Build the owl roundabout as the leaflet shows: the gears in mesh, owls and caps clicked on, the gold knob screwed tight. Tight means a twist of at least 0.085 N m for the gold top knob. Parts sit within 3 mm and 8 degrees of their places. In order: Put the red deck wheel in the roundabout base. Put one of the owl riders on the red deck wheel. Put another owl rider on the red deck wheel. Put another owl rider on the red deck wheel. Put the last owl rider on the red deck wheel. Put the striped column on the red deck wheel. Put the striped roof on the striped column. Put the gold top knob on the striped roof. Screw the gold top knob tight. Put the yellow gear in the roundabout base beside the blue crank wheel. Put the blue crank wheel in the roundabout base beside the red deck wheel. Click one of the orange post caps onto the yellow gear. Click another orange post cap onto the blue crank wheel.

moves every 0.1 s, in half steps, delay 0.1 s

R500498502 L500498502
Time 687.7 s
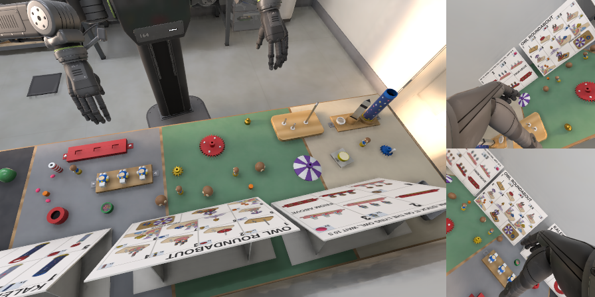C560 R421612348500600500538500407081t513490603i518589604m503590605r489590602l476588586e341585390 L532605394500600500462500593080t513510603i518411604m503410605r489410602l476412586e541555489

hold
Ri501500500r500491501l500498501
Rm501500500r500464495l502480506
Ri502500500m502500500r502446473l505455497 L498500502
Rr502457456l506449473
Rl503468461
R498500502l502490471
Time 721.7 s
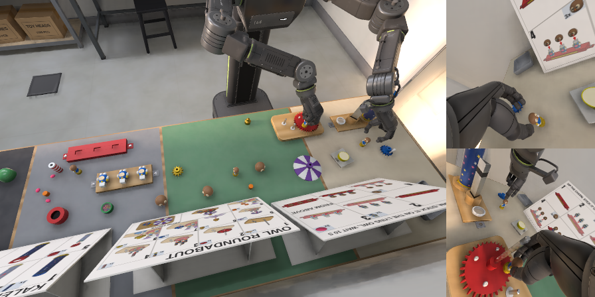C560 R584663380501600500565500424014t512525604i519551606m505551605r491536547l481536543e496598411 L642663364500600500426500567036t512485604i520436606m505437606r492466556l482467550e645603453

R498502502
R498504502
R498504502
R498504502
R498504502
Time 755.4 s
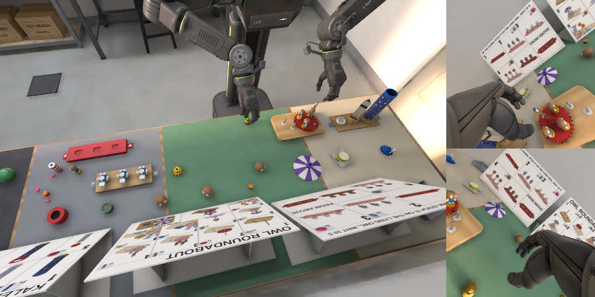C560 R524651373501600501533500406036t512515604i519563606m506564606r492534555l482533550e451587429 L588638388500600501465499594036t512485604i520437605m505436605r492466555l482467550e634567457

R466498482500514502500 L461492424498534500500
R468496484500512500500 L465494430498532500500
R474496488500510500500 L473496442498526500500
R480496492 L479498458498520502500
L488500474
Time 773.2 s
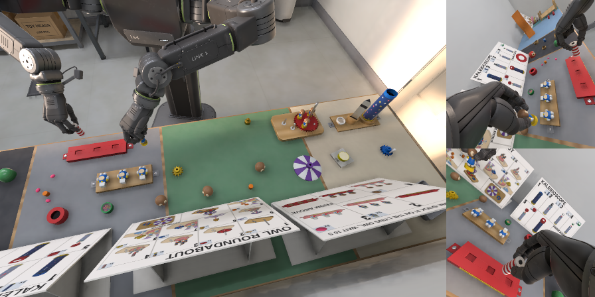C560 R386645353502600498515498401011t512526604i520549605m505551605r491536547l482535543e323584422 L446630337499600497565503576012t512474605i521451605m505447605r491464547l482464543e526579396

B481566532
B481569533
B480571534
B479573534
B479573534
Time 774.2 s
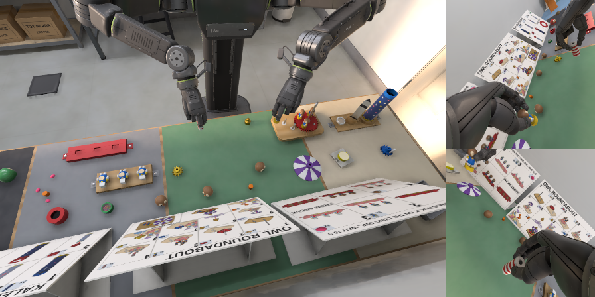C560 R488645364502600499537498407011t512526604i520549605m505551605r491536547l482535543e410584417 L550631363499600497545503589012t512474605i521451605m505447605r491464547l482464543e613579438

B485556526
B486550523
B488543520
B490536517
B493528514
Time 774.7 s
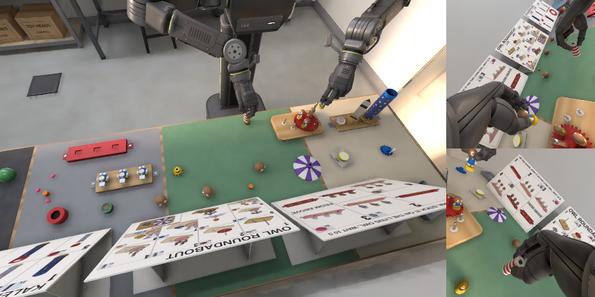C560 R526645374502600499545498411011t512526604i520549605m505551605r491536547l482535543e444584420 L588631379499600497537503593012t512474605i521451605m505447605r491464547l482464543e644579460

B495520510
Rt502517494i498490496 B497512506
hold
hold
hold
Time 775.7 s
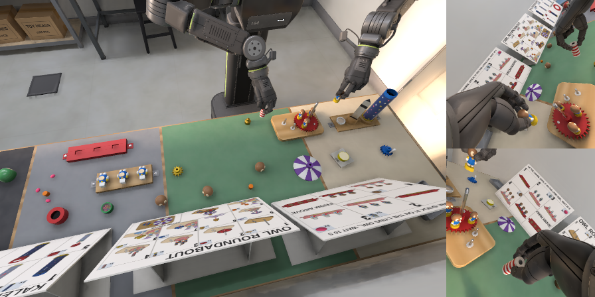C560 R539645378502600499548498412011t512526604i519549605m505551605r491536547l482535543e456584422 L600631385500600497534503594012t512474605i521451605m505447605r491464547l482464543e654580467

L490556496
L488572496
L484580496
L482580496e488530474
L484574498e488528476
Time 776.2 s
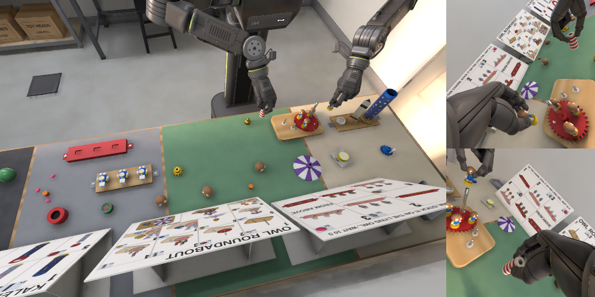C560 R538645378502600499548498412011t512526604i519549605m505551605r491536547l482535543e456584422 L598642384500600497534503594012t512474605i521451605m505447605r491464547l482464543e654584464

L488562500e490524480
L490554502e492522484
L492546504
L492542504
L492540504
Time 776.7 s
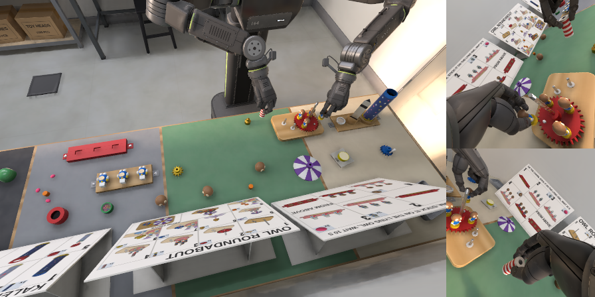C560 R538645378502600499548498412011t512526604i519549605m505551605r491536547l482535543e456584422 L596654383500600497534503594012t512474605i521451605m505447605r491464547l482464543e652588461

L492536504
L494528504
L496520504
hold
hold
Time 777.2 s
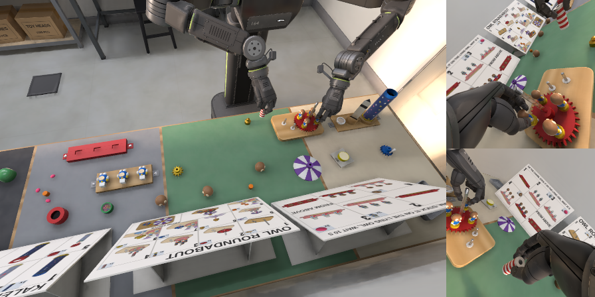C560 R538645378502600499548498412011t512526604i519549605m505551605r491536547l482535543e456584422 L595661384500600497534503594012t512474605i521451605m505447605r491464547l482464543e651592459

hold
Lt500482493
hold
hold
L498500502500492502500
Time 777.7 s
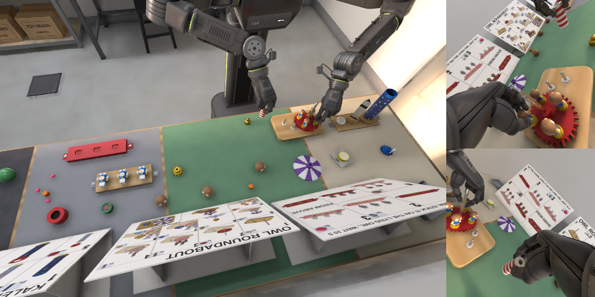C560 R538645378502600499548498412011t512526604i519549605m505551605r491536547l482535543e456584422 L594662384500600497534503594012t512474604i521451605m505446605r491464547l482464543e651592459

L496500500500482502500
L494502498502478500500
hold
L498502500500490500500
L498502502500496500500t502483494i498507497m500511495
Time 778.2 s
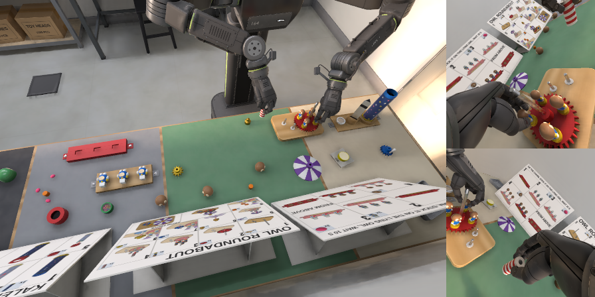C560 R538645378502600499548498412011t512526604i519549605m505551605r491536547l482535543e456584422 L594662383500600498526502597012t512474604i521451605m505446605r491464547l482464543e650593458

L500504502
hold
L500504502
hold
L500504502
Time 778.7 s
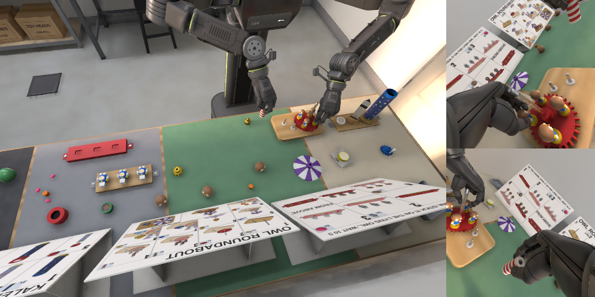C560 R538645378502600499548498412011t512526604i519549605m505551605r491536547l482535543e456584422 L594663383500600498524502597012t512474604i520451605m505447605r491464547l482464543e650594457

hold
L500502502
L500502502
L500502502
L500504502
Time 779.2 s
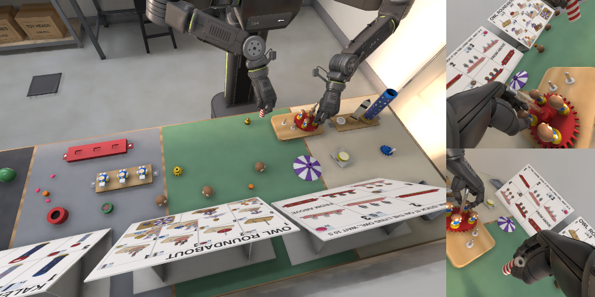C560 R538645378502600499548498412011t512526604i519549605m505551605r491536547l482535543e456584422 L594664383500600498524502597012t512474604i520451605m505447605r491464547l482464543e650594457

hold
L500504502
hold
hold
hold
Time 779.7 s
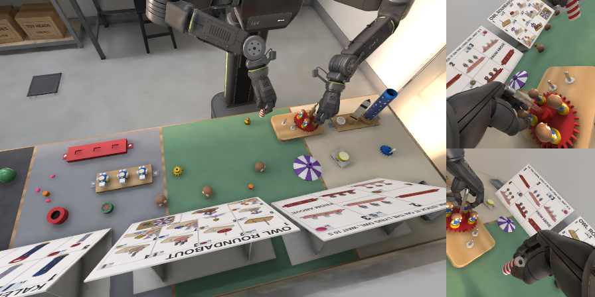C560 R538645378502600499548498412011t512526604i519549605m505551605r491536547l482535543e456584422 L594664383500600498524502597012t512474604i520451605m505447605r491464547l482464543e650595457

hold
L500500502
L500498502
L500496502
hold
L500494502
L500494502
hold
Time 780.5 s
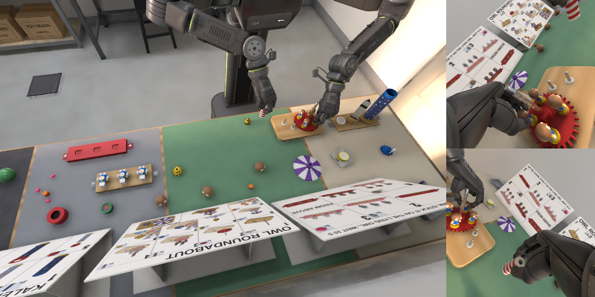C560 R538645378502600499548498412011t512526604i519549605m505551605r491536547l482535543e456584422 L594664383500600498524502597012t512474604i520451605m505447605r491464547l482464543e650594457

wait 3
L500500502t501486496i499505499m500508497
Lt500495499i499502500m500503499
Lt500501500i500499500m500499500
L500500502t500501500m500499500
Lt500501500i500498500m500498500
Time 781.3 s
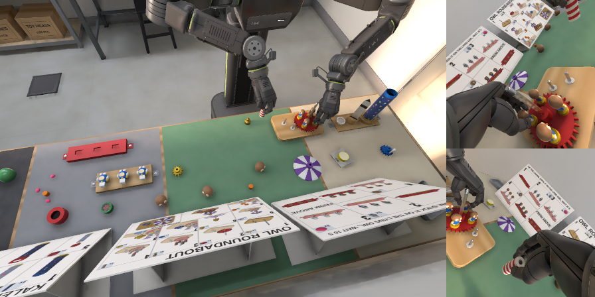C560 R538645378502600499548498412011t512526604i519549605m505551605r491536547l482535543e456584422 L594664383500600498524502597016t512476605i520450605m505445605r491464547l482464543e650594457

Lt500502500i500497500m500498500
Lt500504500i500493500m500496500r500501501l500501501
Li500493500l500502504
Lm500498500r500502505l500501503
Lr500501503l501501504
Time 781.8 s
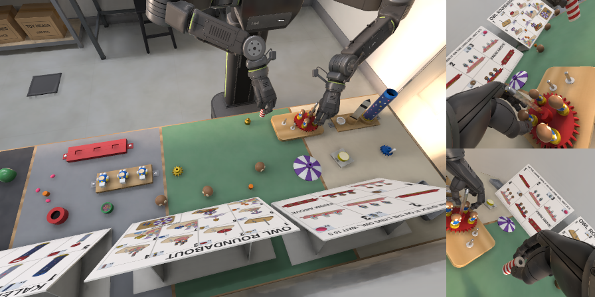C560 R538645378502600499548498412011t512526604i519549605m505551605r491536547l482535543e456584422 L594664383500600498524502597026t512480605i520442605m505441605r491465549l481466545e650594457

Lt501500500r500502504
Lr500500504
Lr500500504l500500501
Ll500500501
Ll500500501
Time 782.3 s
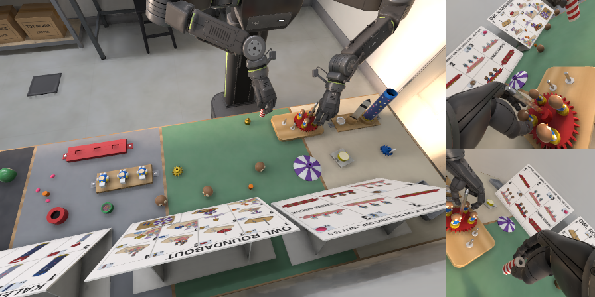C560 R538645378502600499548498412011t512526604i519549605m505551605r491536547l482535543e456584422 L594664383500600498524502597026t513480605i520442605m505441605r491466555l482466548e650594457

Rt502518494m500492497 Ll500500501
hold
hold
L502494502
L502490502
L504480500
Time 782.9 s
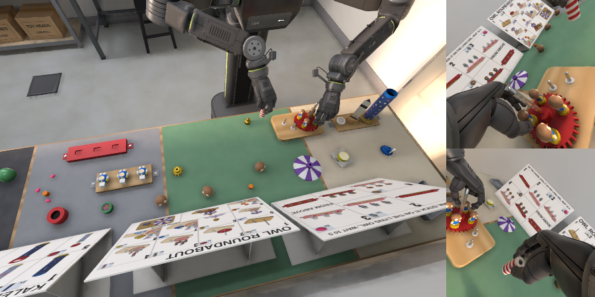C560 R538645378502600499548498412011t512526604i519549605m505551606r491536547l482535543e456584422 L594664383500600498524502597026t513480605i520442605m505441605r491466555l482466549e650594457

L506472500
L512464504e504478508
L518456510e510474516
L530448522e520466530
R502498502 L542444535502500500500
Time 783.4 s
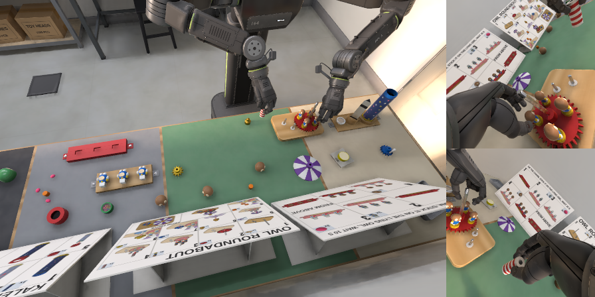C560 R538645378502600499548498412011t512526604i519549605m505551606r491536547l482535543e456584422 L595659383500600498524502597026t513480605i520442605m505441605r491466555l482466549e651591459

R512494504 L553442547504500500500
R524490506 L559446555
R542482509 L563456563504502498500
R560478511500498500500 L565468571
R578470513 L567478577502504498500
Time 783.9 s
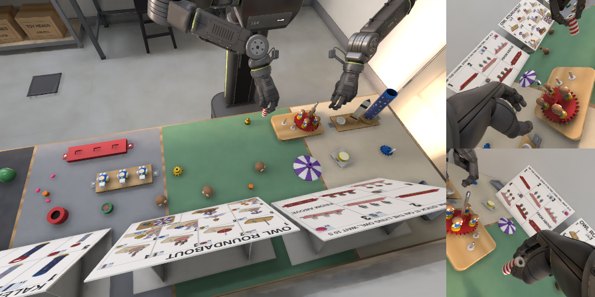C560 R542644379502600499548498412011t512526604i519549605m505551606r491536547l482535543e460582420 L606648393500600499524501597026t513480605i520442605m505441605r491466555l482466549e661586474

R590466517 L567482577
R600464519500498500500 L563486575502504500500
R604464521498496500500 L557488569e535514586
R604466521e596472483 L547492559502504500500e525512572
R602466523 L535494546
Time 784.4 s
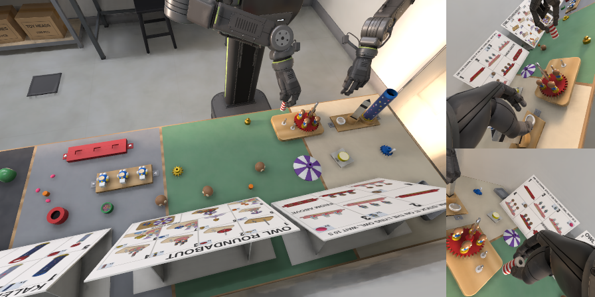C560 R559638381502600499549498413011t512526604i519549605m505551606r491536547l482535543e472579416 L617645406500600499526501597026t513480605i520442605m505441605r491466555l482466549e668588488

R602466523 L520496528
R602470523500498498500
R598480521 L502498506500500500500
R590490519
R568500515
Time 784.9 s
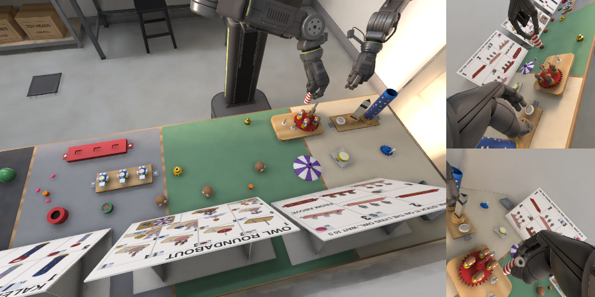C560 R579632385502600499551498414011t512526604i519549605m505551606r491536547l482535543e491575414 L622644411500600500527500596026t513480605i520442605m505441605r491466555l482466549e670589496

R544508511
R520512506
R506512502
hold
R498504502
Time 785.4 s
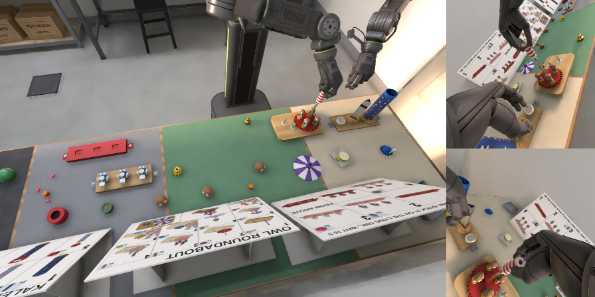C560 R588634387502600499551498414011t512526604i519549605m505551606r491536547l482535543e500576414 L622644411500600499527501596026t513480605i520442605m505441605r491466555l482466549e670590496

hold
hold
hold
Rt503518494m500491496
hold
R496498500 L496498500
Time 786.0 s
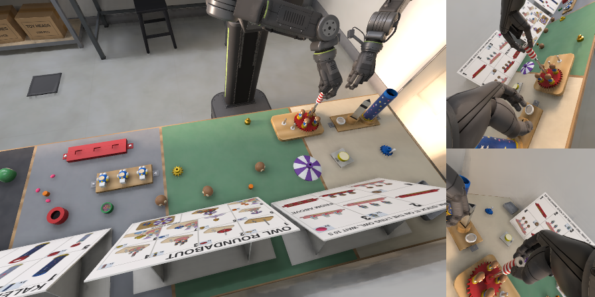C560 R589634387502600499551498414011t512526604i519549605m506551606r491536547l482535543e501576414 L622644411500600499527501596026t513480605i520442605m505441605r491466555l482466549e670590496

R494498500
hold
hold
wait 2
R498498502498500502500
R498500500498500504500
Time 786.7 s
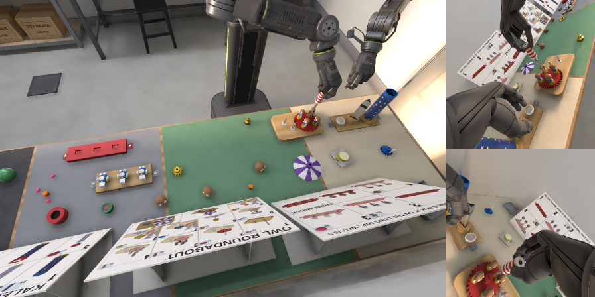C560 R588634387502600499551498414012t512526604i519549605m506551606r491536547l482535543e500576414 L622644411500600499527501596026t513480605i520442605m505441605r491466555l482466549e670589496

R498500500496500506500
R498502500
R498504500
hold
R496504502
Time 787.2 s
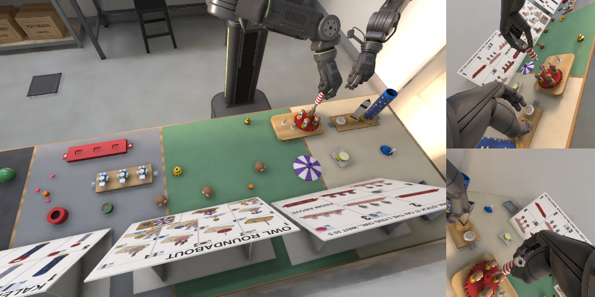C560 R588635387500600497551498414012t512526604i519549605m506551606r491536547l482535543e502576414 L622644411500600499527501596026t513480605i520442605m505441605r491466555l482466549e670589496

R496504502
R496506502
R496508500
R498512500
R498512500
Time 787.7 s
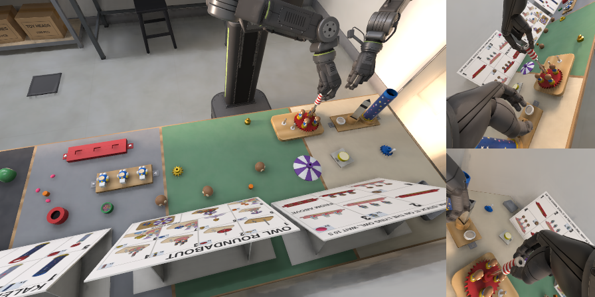C560 R588636387500600497551498414012t512526604i519549605m506551606r491536547l482535543e501576414 L622644411500600499527501596026t513480605i520442605m505441605r491466555l482466549e670589496

R498514502
R498514502
R498516502
R498514502
R496514502
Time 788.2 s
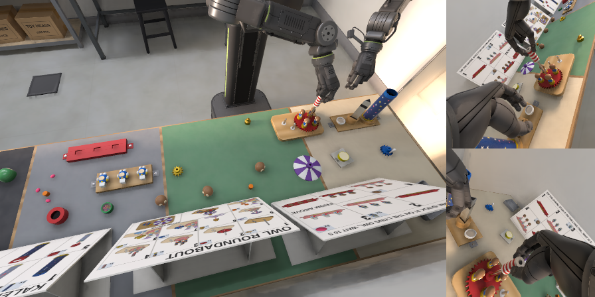C560 R588639387500600497551498414012t513526604i519549605m506551606r491536547l482535543e502578413 L622644411500600499527501596026t513480605i520442605m505441605r491466555l482466549e670589496

R496514502
R496514502
R498514502
R498514502
R498514502
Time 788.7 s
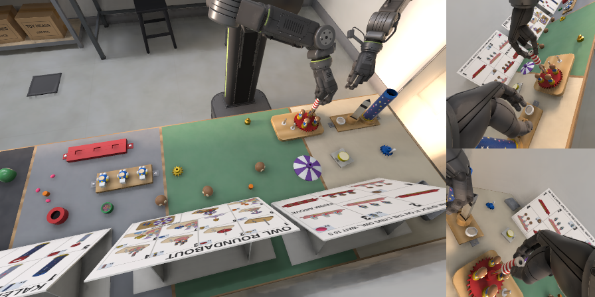C560 R588642387500600497551498414012t513526604i519549605m506551606r491536547l482535543e502579413 L622644411500600499527501596026t513480605i520442605m505441605r491466555l482466549e670589496

R498514502
R498514502
R498514502
R498514502
R498514502
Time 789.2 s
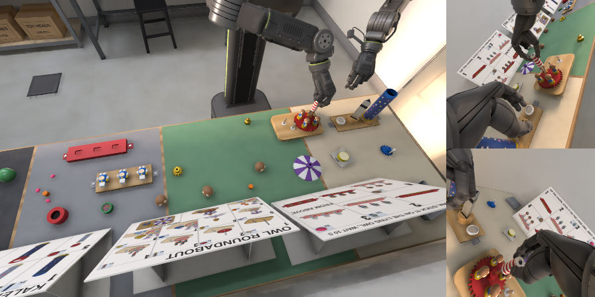C560 R588645387500600497551498414012t513526604i519549605m506551606r491536547l482535543e503581412 L622644411500600499527501596026t513480605i520442605m505441605r491466555l482466549e670589496

R498514502
R498514500
R496514500
R496512500
R496512502
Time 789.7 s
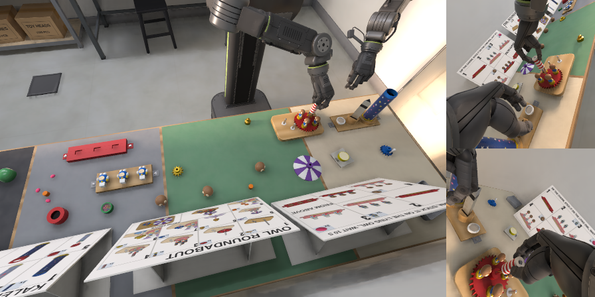C560 R588648387500600497551498414012t513526604i519549605m506551606r491536547l482535543e503582412 L622644411500600499527501596026t513480605i520442605m505441605r491466555l482466549e670589496

R498512502
R498514502t502516495i499492498m499492497
R498514502t501513496i499493498m499493497
R498514502
R498514502
